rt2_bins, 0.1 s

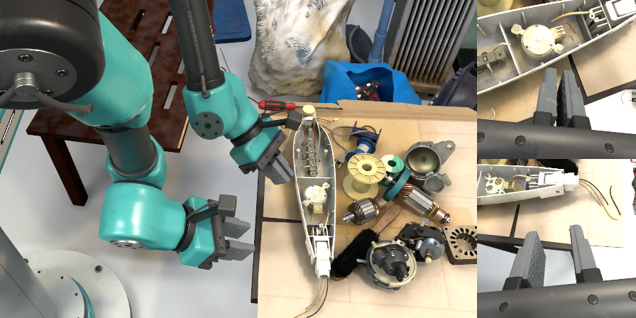R 589 -117 129, 81 12 -57, 14 -99 0, 30. L 671 48 87, 60 -37 -71, -53 -85 0, 5. Camera 579 -504 807, 1 64 -77, 100 -2 0

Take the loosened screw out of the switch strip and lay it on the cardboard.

0 128 128 128 128 128 128 174 128 128 119 128 128 128 241
